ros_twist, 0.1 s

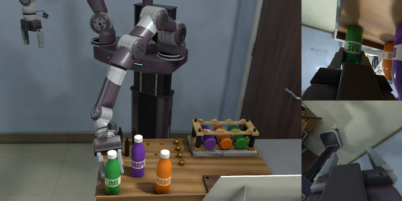R 214 -513 316, 0 0 -100, 0 -100 0, 94. L 625 240 89, 58 59 -57, -72 70 -1, 51. Base. Camera 1273 692 752, -80 -40 -44, -46 89 4

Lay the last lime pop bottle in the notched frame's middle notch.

right_twist: {linear: {x: 0.000, y: 0.000, z: 0.000}, angular: {x: 0.00, y: 0.00, z: 0.00}}
right_gripper: {position: 0.094}
left_twist: {linear: {x: -0.001, y: 0.005, z: 0.099}, angular: {x: 0.00, y: 0.00, z: 0.00}}
left_gripper: {position: 0.041}
cmd_vel: {linear: {x: 0.000, y: 0.000}, angular: {z: 0.00}}
